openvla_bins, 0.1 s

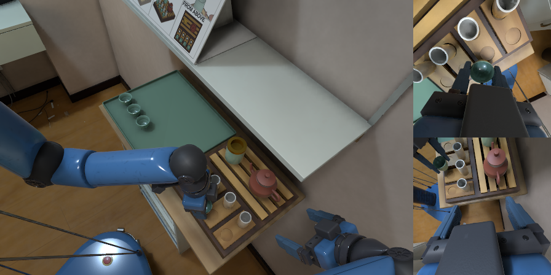R 209 208 615, -42 -1 91, 81 -47 36, 94. L -10 181 714, 12 58 81, -17 81 -56, 45. Base. Camera 778, 5 -56 -83

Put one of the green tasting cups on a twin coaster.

128 128 128 128 128 128 255 136 138 122 128 128 128 117 128 128 128
